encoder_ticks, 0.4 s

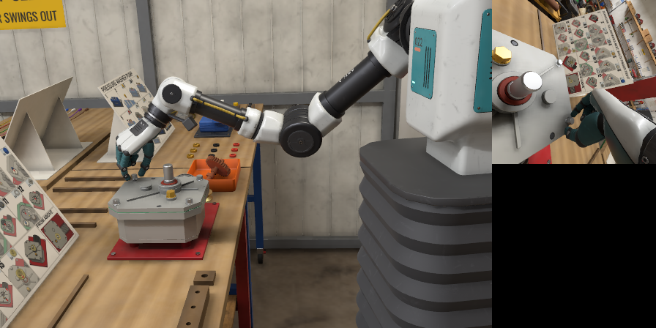R joints 36 21 77 29 -75 -45, 617 -382 1020, 18 -27 -95, 83 56 0, 11, tips 15 29 125, 16 65 125, 6 43 74, -10 41 66, -22 39 60. Torso joints 462. Base. Camera 444 833 1442, -8 -94 -32, -99 10 -4
2462,2288,2927,2376,1197,1541,11,15,29,125,16,65,125,6,43,74,-10,41,66,-22,39,60,462,0,0,2048

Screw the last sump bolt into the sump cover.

2462,2286,2927,2368,1197,1550,2,15,35,125,15,61,126,6,43,73,-10,41,65,-21,39,60,462,0,0,2048
